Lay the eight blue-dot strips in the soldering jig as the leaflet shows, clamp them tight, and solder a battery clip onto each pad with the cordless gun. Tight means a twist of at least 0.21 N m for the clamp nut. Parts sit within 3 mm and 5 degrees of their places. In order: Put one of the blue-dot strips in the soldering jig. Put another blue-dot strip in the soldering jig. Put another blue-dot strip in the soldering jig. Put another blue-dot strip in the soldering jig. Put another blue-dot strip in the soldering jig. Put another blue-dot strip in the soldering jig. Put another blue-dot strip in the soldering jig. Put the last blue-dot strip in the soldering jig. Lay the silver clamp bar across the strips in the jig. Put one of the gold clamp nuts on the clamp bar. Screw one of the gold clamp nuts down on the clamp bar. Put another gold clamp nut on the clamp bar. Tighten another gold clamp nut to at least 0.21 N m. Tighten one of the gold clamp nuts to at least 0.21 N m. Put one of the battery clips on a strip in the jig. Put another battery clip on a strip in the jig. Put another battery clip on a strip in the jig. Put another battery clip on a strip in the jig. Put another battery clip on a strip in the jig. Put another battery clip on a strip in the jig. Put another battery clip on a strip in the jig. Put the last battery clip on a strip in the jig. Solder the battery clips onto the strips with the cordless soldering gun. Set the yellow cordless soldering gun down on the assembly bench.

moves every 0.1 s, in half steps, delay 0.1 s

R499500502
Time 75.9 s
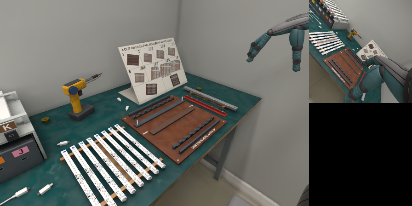C532 R574536347498600500428499569081t513490603i518589604m503589605e562488257

B501497500
B503489499
B505478497
B507466495
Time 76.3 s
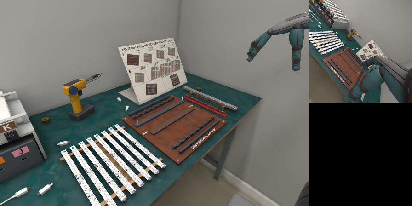C532 R576535350498600500428499569081t513490603i518589604m503589605e564488260

B510456494
B512447493
B514440493
B515434492
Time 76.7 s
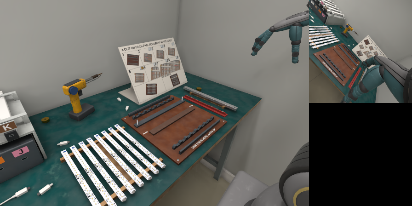C532 R589536367498600500429499571081t513490603i518589604m503589605e575488278

R501500502 B516430491
B516429491
B516430491
B515433491
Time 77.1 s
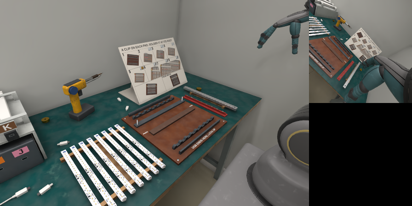C532 R607536391498600500431499572081t513490603i518589604m503589605e591488302

B514437492
B513444493
B511453494
B509463495
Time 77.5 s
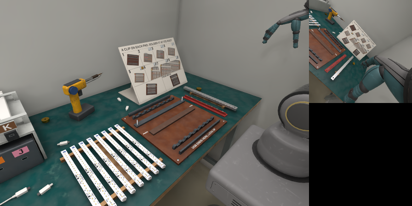C532 R622536411498600500433499574081t513490603i518589604m503589605e604488321

B506473497
B503485498
hold
hold
